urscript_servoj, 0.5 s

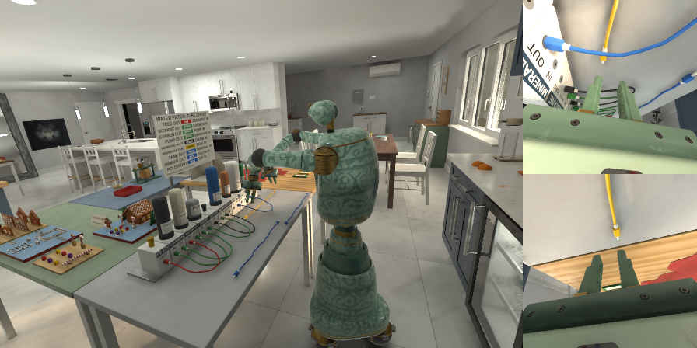R joints 110 23 -127 85 -124 101 -62, 538 -262 102, 1 -50 -87, 100 0 1, 24. L joints 103 3 -119 70 -125 112 -62, 538 118 102, 1 51 -86, -100 1 -1, 24. Torso joints 306. Base. Camera -146 1317 654, 43 -86 -27, -90 -42 -8
servoj([1.9116, 0.4091, -2.2204, 1.4844, -2.1613, 1.7683, -1.0741]) # right
rq_move(199) # right
servoj([1.8032, 0.0511, -2.0824, 1.2159, -2.1849, 1.9574, -1.0798]) # left
rq_move(199) # left
set_torso([0.306])
set_base([0.000, 0.000, 0.0000])

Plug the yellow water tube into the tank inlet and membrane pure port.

servoj([1.8474, 0.4109, -2.2295, 1.4143, -2.1755, 1.7118, -1.0823]) # right
servoj([1.7426, 0.0534, -2.0991, 1.1545, -2.1995, 1.9025, -1.0858]) # left
set_base([0.000, 0.000, -0.0001])
